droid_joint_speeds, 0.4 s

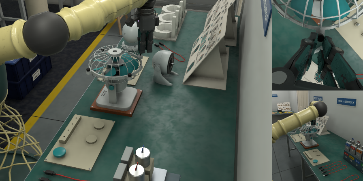R joints 110 11 79 82 111 86 -134, 765 151 217, -1 0 -100, -39 92 0, 13. Torso joints 532. Base. Camera 913 -1041 844, -13 81 -57, 99 15 -1

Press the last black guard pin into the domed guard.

[-0.01, 0.00, -0.01, 0.01, -0.01, -0.01, 0.00, 0.94, 0.000, 0.000, 0.000, 0.000]
